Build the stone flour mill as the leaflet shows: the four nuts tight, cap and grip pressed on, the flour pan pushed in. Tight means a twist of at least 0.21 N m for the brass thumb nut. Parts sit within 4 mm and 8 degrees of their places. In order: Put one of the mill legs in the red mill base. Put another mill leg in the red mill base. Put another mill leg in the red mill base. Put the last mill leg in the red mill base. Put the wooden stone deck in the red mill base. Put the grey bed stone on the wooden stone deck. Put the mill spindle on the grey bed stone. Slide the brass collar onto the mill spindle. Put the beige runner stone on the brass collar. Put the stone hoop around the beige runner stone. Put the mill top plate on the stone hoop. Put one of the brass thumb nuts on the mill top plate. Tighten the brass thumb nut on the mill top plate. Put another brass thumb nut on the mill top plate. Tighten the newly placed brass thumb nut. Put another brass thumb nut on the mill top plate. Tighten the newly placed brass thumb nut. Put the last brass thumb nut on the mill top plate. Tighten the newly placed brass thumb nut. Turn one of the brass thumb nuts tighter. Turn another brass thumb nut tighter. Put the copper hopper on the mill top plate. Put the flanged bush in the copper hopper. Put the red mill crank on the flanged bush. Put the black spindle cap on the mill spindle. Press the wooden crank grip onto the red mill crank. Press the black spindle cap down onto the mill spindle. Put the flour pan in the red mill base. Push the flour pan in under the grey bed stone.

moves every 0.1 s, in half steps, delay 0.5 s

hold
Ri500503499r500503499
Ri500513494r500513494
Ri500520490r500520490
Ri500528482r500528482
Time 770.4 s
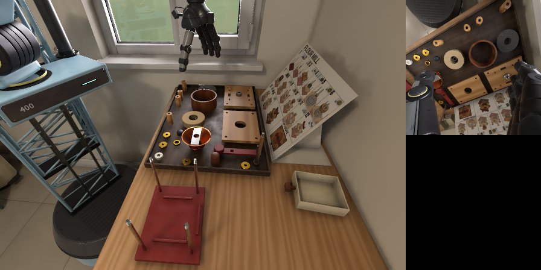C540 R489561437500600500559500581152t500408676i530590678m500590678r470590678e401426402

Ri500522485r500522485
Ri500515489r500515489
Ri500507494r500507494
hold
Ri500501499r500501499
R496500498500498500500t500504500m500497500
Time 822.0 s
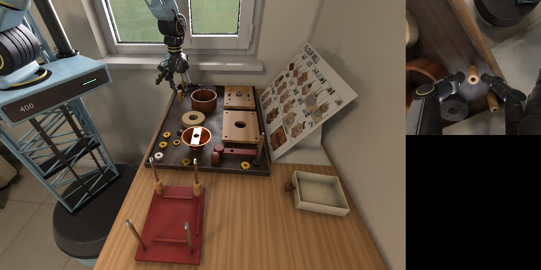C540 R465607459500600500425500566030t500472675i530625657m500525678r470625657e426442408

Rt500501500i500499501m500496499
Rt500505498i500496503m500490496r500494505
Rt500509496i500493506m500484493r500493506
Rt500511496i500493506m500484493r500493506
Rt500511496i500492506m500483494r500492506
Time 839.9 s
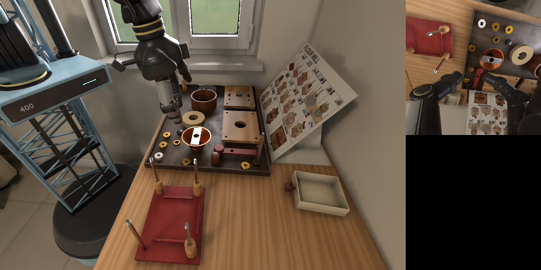C540 R476564359517598504495497600042t500466676i530625657m500531678r470625657e379421371

R487506595506464492500e498498507
R491510587508464494500e505502493
R494512582509462492500e512508477
R495516573511464494500
R494518569511464494500
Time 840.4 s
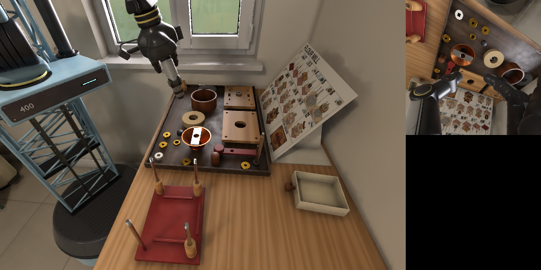C540 R473563387522597510466498594042t500466676i530625657m500531678r470625657e373417379

R496522568512464496500
R495524563512464496500
R495526561513464494500
R496526562512464493500
R498526561511464494500
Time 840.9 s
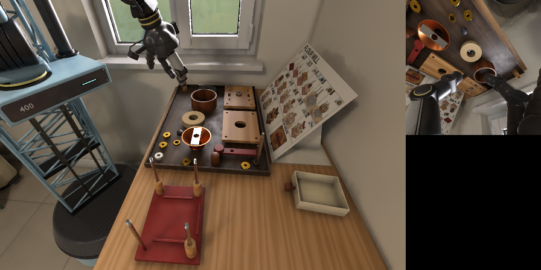C540 R471566408523595523438496578042t500466676i530625657m500531678r470625657e375418378

R495524561511464494500
R497522559512464496500
R495520558511464494500e559558439
R500522560511464494500e564566440
R501524561511464494500e570574443
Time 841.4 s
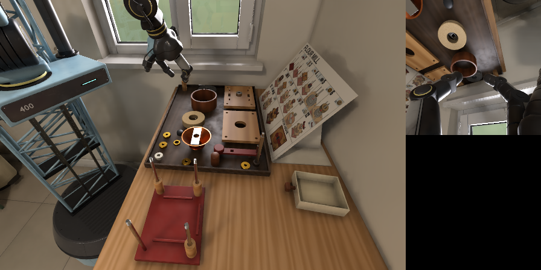C540 R469573425517591538416494553042t500466676i530625657m500531678r470625657e385425363

R505526563511464494500e575580452
R505528566511464494500e577586458
R501532571508466494500e581582476
R498538577508470494500e583582491
R496550581506480495500e582570516
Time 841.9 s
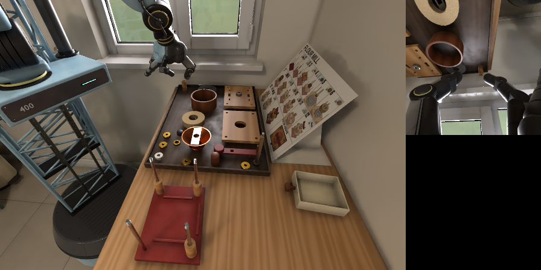C540 R469578441507586550403495523042t500466676i530625657m500531678r470625657e400439349

R493562578503490497500
R494562572502496499500
R495556563
R497540544
R499524527
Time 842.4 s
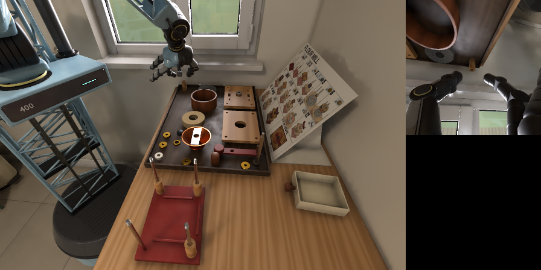C540 R469587460495582556400499493042t500466676i530625657m500531678r470625657e421459341

R500510513
hold
hold
R499498498
hold
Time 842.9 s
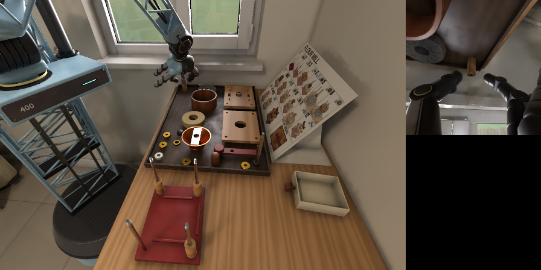C540 R468601475494582557401500489042t500466676i530625657m500531678r470625657e437469353

hold
R500500500
R500502503
R501504504
R501506507
R501508507
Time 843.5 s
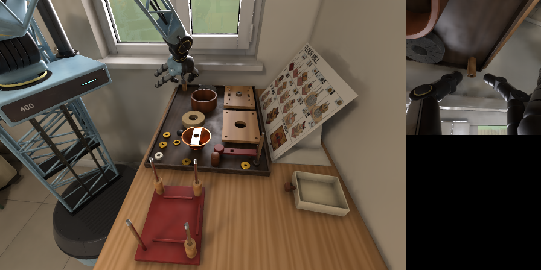C540 R468601476494582557401500490042t500466676i530625657m500531678r470625657e438469356

R500508510
R500508510
R499508508
R501508507
R501508507
R499508508
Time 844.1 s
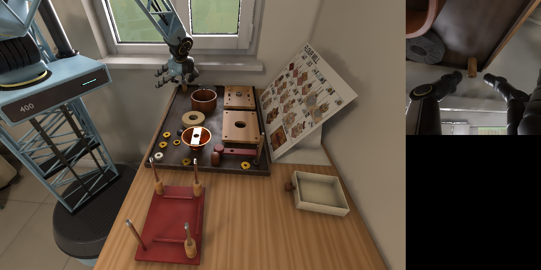C540 R468603478494582557401500490042t500466676i530625657m500531678r470625657e439470357

R498508510
R499508508
R501508507
R501506507
R498506507
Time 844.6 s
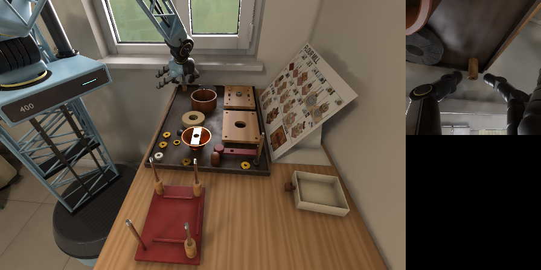C540 R468605480494582557401500490042t500466676i530625657m500531678r470625657e441471360

R499506506
hold
hold
hold
Rt500503500m500499501
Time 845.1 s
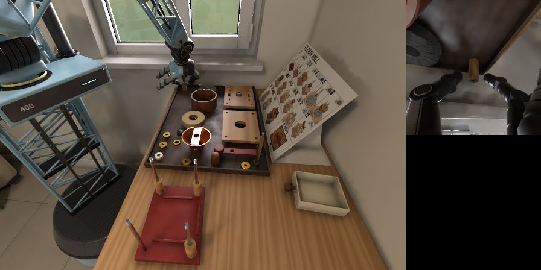C540 R468607482494582557401500490042t500466676i530625657m500531678r470625657e443472362

Rt500506500m500496501
Rm500496500
Rt500506500m500494500
Rt500506500m500494500
Rt500506500m500495500
Rt500506500m500495500
Rt500506500m500494500
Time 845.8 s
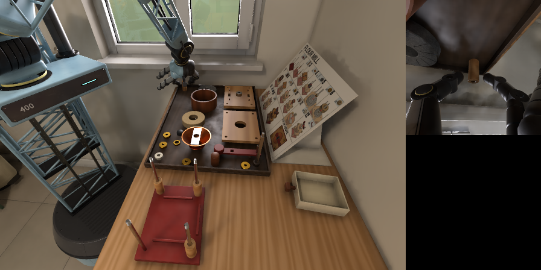C540 R468608483494582557401500490038t500469676i530625657m500530678r470625657e444473363

Rt500506500
Rt500501500m500499500
Rt500505498i500498502m500492497r500498502
Rt500508496i500493506m500485494r500493506
Rt500512495m500481492
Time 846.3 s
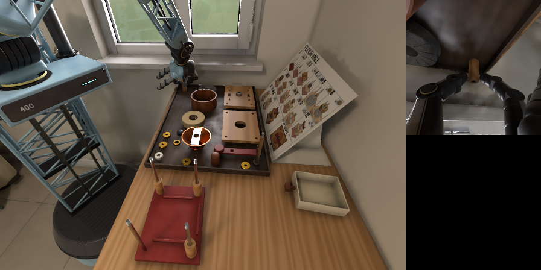C540 R468608483494582557401500490022t500477676i530625657m500522678r470625657e444473363

Ri500492506r500492506
Ri500492506r500492506
Ri500492506m500482493r500492506
Ri500492505r500492505
Ri500492505r500492505
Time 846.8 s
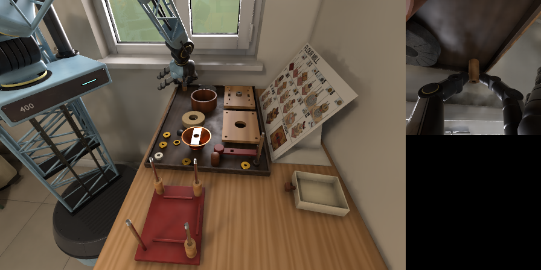C540 R468608483494582557401500490017t500479676i530621660m500520678r470621660e444473363

Ri500492505r500492505
Ri500492505r500492505
Ri500492505r500492505
hold
hold
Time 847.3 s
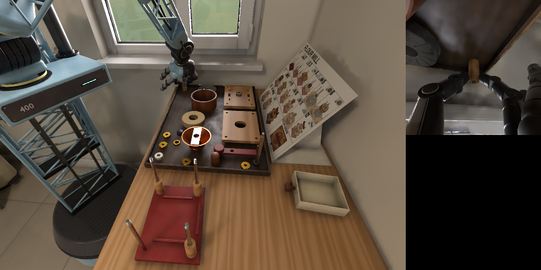C540 R468608483494582557401500490017t500480676i530609669m500520678r470609669e444473363

hold
hold
hold
R497490497
R497478493
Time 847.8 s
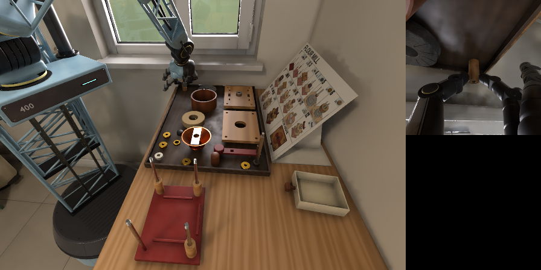C540 R468608483494582557401500490017t500480676i530598675m500520678r470598675e444473363

R495458475
R496440457
R496428438
R494428430e431468425
R492432421501504502500e424466425
R493438415501510502500e417466426
R490450408501520502500e409462432
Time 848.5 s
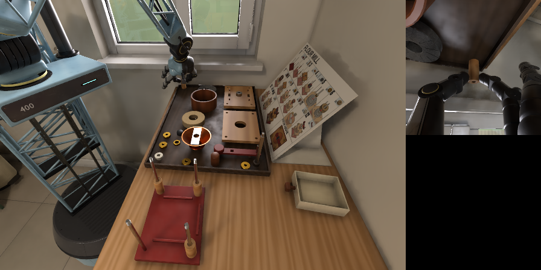C540 R468602480494582557401500490017t500480676i530598676m500520678r470598676e441470360

R485464406500528500500e403458445
R484474410501534502500e403454457
R487480415501536502500e406454470
R491482417500536500500e407456480
R491482419500536500500e407458488
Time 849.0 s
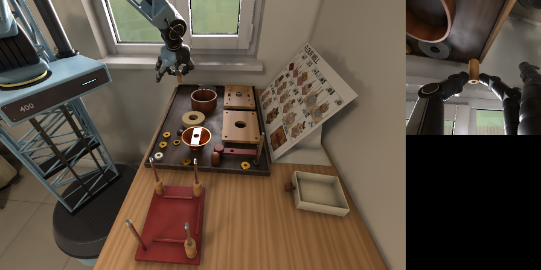C540 R466585460498582557400500495017t500480676i530598676m500520678r470598676e422460342

R490482421500536500500e411458495
R491484422500538500500
R494482423500536500500
R494480423498536501500
R492478421498538501500
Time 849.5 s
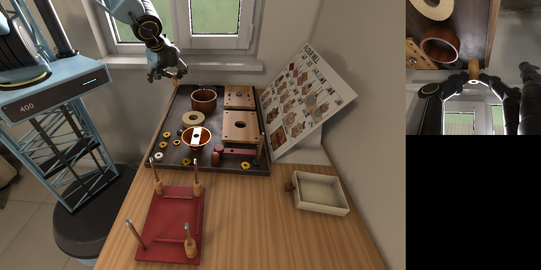C540 R463578438515582556403500526017t500480676i530598676m500520678r470598676e397448333

R488478422500538500500
R488480422500536500500
R488482419500536500500
R491480422500538500500
R489478424500538500500
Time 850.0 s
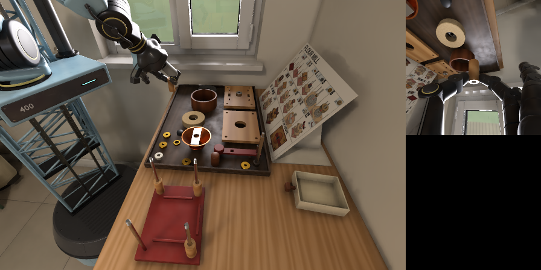C540 R462573417532582548417500556017t500480676i530598676m500520678r470598676e375438333

R491476419500538500500
R491478417500536500500
R491480419500536500500
R492480421497538500500
R493484418497538500500
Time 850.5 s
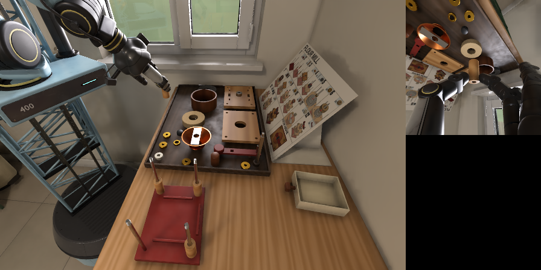C540 R459568397546582535440499580017t500480676i530598676m500520678r470598676e354430339

R495488414498538501500
R496490403500538500500
R496490397499536498500
R499494398499536498500
R499498398498536501500
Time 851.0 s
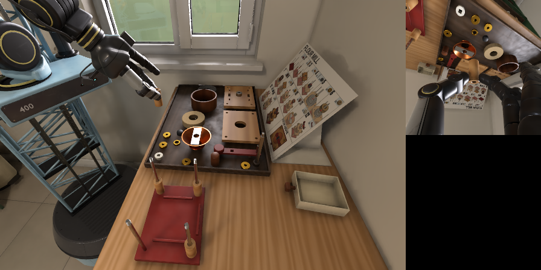C540 R457562375555582518470500595017t500480676i530598676m500520678r470598676e340423350

R499500398498534501500
R498500399498532501500
R496504397498530501500
R499506395497530500500
R499504398497530500500
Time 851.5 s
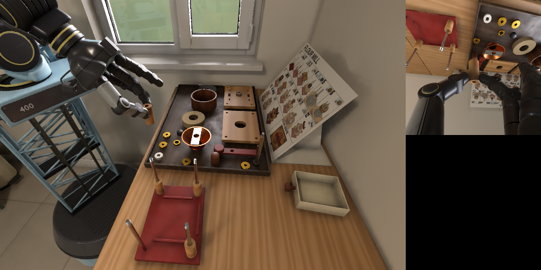C540 R456560350558582500501499600017t500480676i530598676m500520678r470598676e337420359

R496502397498530501500
R497500404498528501500
R499500413498526501500
R501508422498522501500
R505522427497516500500
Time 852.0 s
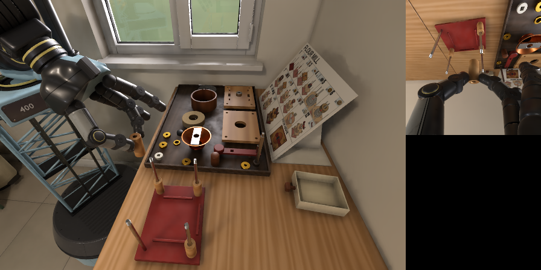C540 R456561323555582484528499596017t500480676i530598676m500520678r470598676e344419362

R508532440497510500500
R505528462
R505516483498502501500
R503508497
hold
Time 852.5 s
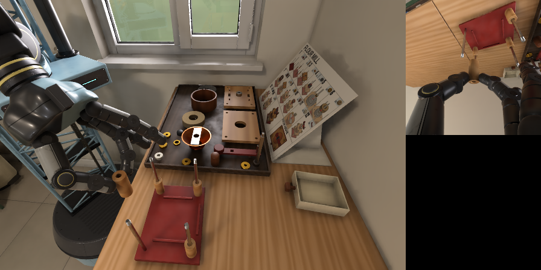C540 R455563300550582473549499587017t500480676i530598676m500520678r470598676e353420360

hold
hold
R499502498
R499506496
R498508494
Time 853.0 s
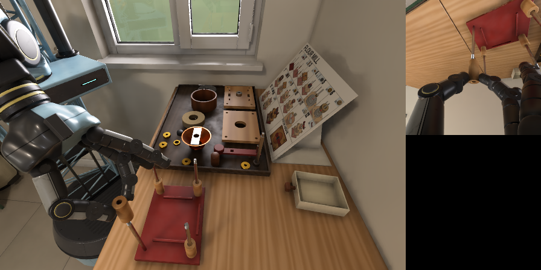C540 R456568293549582471552500586017t500480676i530598676m500520678r470598676e360423354

R499508496
R499506498
hold
hold
hold
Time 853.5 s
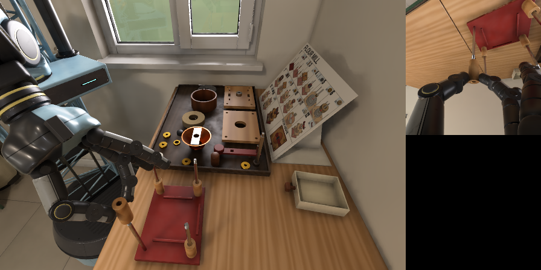C540 R456568292549582470552500586017t500480676i530598676m500520678r470598676e360423354

hold
R498502501
R498504501
R498506501
R500506500
R500506500
R500506500
R500506500
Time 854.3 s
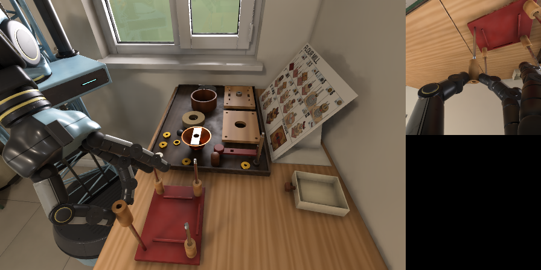C540 R456570292549582470552500586017t500480676i530598676m500520678r470598676e361423353

R500506500
R500506500
R500508500
R500510500
R502512499
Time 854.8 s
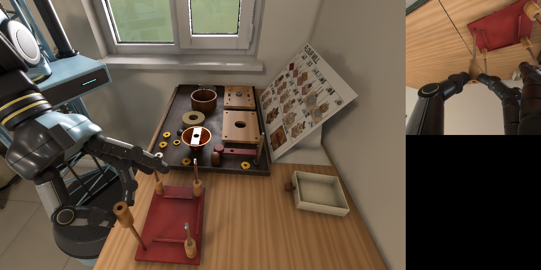C540 R456571292549582470552500586017t500480676i530598676m500520678r470598676e361424352

R502512499
R502512499
R500512500
R497512500
R497510500
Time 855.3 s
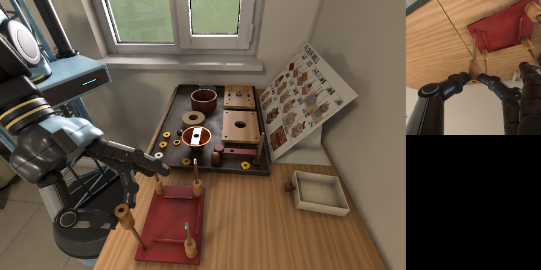C540 R456573292549582470552500586017t500480676i530598676m500520678r470598676e362425351

R500510500
R501512502
R500514500
R500514500
R500512500
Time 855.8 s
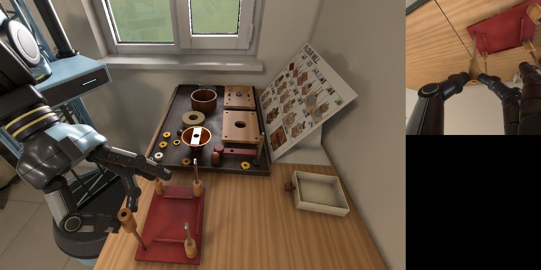C540 R456576292549582470552500586017t500480676i530598676m500520678r470598676e364426348

R501512502
R498512501
R498512501
R500512500
R500512500
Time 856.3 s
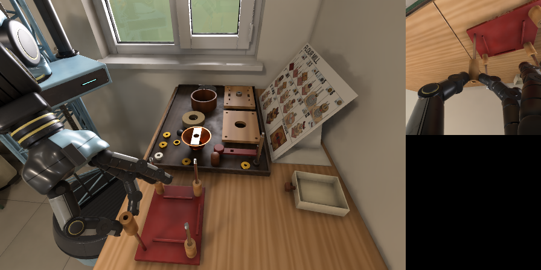C540 R456580292549582470552500586017t500480676i530598676m500520678r470598676e366428346

R503512500
R501512502
R500512500
R500512500
R500512500
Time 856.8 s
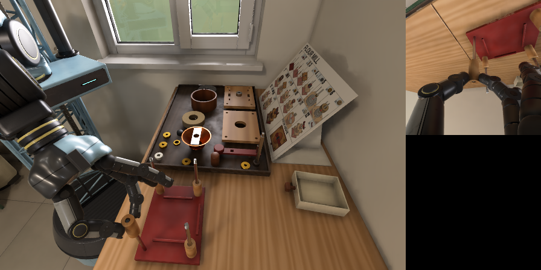C540 R456583292549582470552500586017t500480676i530598676m500520678r470598676e368429344

R499512498
R499512498
R499512498
R498512501
R498512501
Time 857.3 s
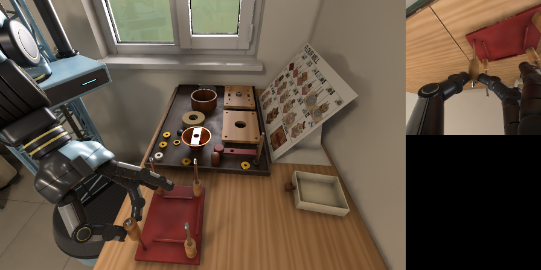C540 R456586292549582470552500586017t500480676i530598676m500519678r470598676e369431342

R500512500
R500512500
R500514500
R500514500
R500512500
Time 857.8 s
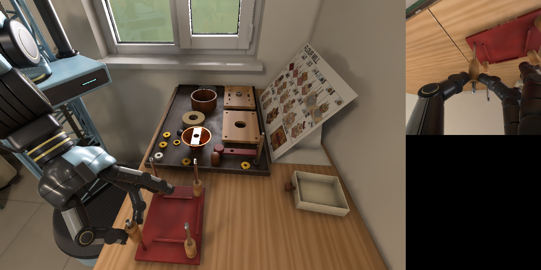C540 R456589292549582470552500586017t500480676i530598676m500520678r470598676e371432340

R499510498
R499510498
R500512500
R500512500
R500512500
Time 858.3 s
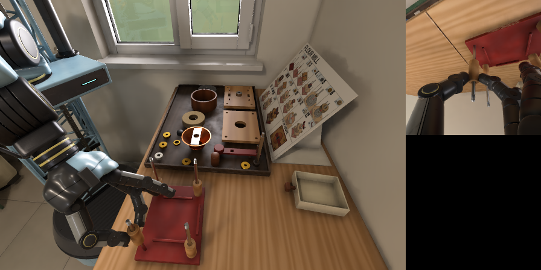C540 R456593292549582471552500586017t500480676i530598676m500520678r470598676e373434338

R502512499
R502512499
R502512499
R500512500
R500514500
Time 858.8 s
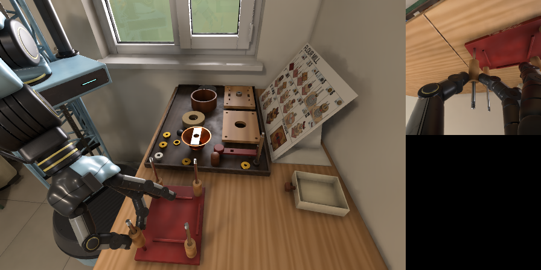C540 R456596292549582470552500586017t500480676i530598676m500520678r470598676e374436336

R500514500
R502512499
R502512499
R500512500
R500512500
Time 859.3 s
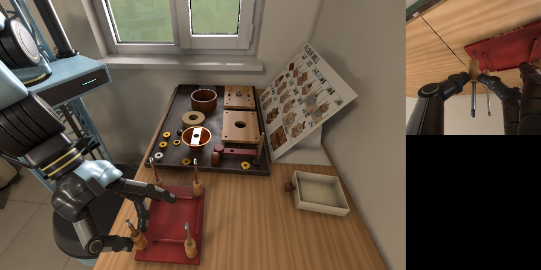C540 R456599292549582470552500586017t500480676i530598676m500520678r470598676e376438334

R500512500
R501512502
R501514502
R500512500
R498512501
